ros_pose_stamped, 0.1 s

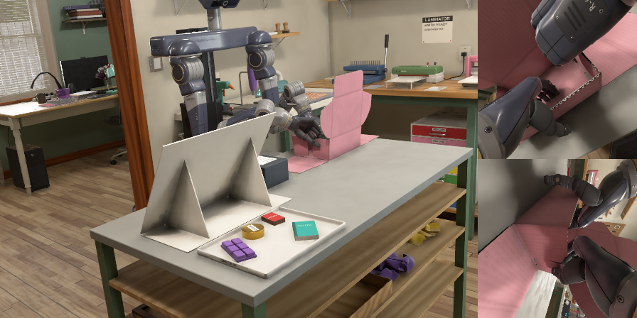R 535 8 909, 78 4 -63, -5 100 0, 0, tips 13 39 124, 21 51 125, 3 51 124, -13 51 122, -28 49 110. L 432 98 871, -10 -2 -99, -99 0 10, 69, tips 15 -3 124, 21 -87 126, 4 -87 125, -13 -84 122, -28 -86 110. Base. Camera 1661 -1440 1385, -71 65 -27, 69 71 -9
right_pose: {position: {x: 0.5350, y: 0.0084, z: 0.9088}, orientation: {x: -0.022, y: 0.902, z: 0.011, w: 0.432}}
right_gripper: {position: 0.0000}
right_thumb: {thumb_x: 0.0127, thumb_y: 0.0390, thumb_z: 0.1237}
right_index: {index_x: 0.0213, index_y: 0.0509, index_z: 0.1248}
right_middle: {middle_x: 0.0033, middle_y: 0.0513, middle_z: 0.1242}
right_ring: {ring_x: -0.0127, ring_y: 0.0512, ring_z: 0.1218}
right_little: {little_x: -0.0276, little_y: 0.0490, little_z: 0.1096}
left_pose: {position: {x: 0.4320, y: 0.0984, z: 0.8714}, orientation: {x: 0.705, y: -0.707, z: -0.029, w: 0.043}}
left_gripper: {position: 0.0694}
left_thumb: {thumb_x: 0.0148, thumb_y: -0.0026, thumb_z: 0.1243}
left_index: {index_x: 0.0209, index_y: -0.0874, index_z: 0.1258}
left_middle: {middle_x: 0.0039, middle_y: -0.0868, middle_z: 0.1249}
left_ring: {ring_x: -0.0125, ring_y: -0.0840, ring_z: 0.1217}
left_little: {little_x: -0.0278, little_y: -0.0861, little_z: 0.1096}
base: {forward: 0.0000, left: 0.0000, turn_left: 0.000}

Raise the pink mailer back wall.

right_pose: {position: {x: 0.5353, y: 0.0079, z: 0.9016}, orientation: {x: -0.021, y: 0.906, z: 0.010, w: 0.422}}
right_thumb: {thumb_x: 0.0187, thumb_y: 0.0665, thumb_z: 0.1107}
right_index: {index_x: 0.0193, index_y: 0.0374, index_z: 0.1178}
right_middle: {middle_x: 0.0043, middle_y: 0.0458, middle_z: 0.1217}
right_ring: {ring_x: -0.0116, ring_y: 0.0456, ring_z: 0.1196}
right_little: {little_x: -0.0275, little_y: 0.0490, little_z: 0.1096}
left_pose: {position: {x: 0.4289, y: 0.0984, z: 0.8577}, orientation: {x: 0.703, y: -0.707, z: -0.053, w: 0.058}}
left_gripper: {position: 0.0700}
left_thumb: {thumb_x: 0.0148, thumb_y: -0.0039, thumb_z: 0.1245}
left_index: {index_x: 0.0214, index_y: -0.0905, index_z: 0.1260}
left_middle: {middle_x: 0.0041, middle_y: -0.0859, middle_z: 0.1255}
left_ring: {ring_x: -0.0126, ring_y: -0.0838, ring_z: 0.1217}
base: {forward: 0.0002, left: 0.0000, turn_left: 0.000}
